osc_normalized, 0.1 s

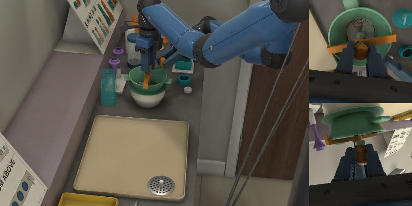R 421 -250 147, 63 70 -35, -74 67 0, 24. L 468 -211 148, 0 0 -100, -34 -94 0, 26. Base. Camera 225 1248 1034, 12 -81 -58, -99 -16 3

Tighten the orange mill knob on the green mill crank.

[0.000, 0.000, 0.000, 0.000, 0.000, 0.000, 0.49, 0.000, 0.000, 0.000, 0.005, -0.007, -0.087, 0.56, 0.000, 0.000, 0.000]
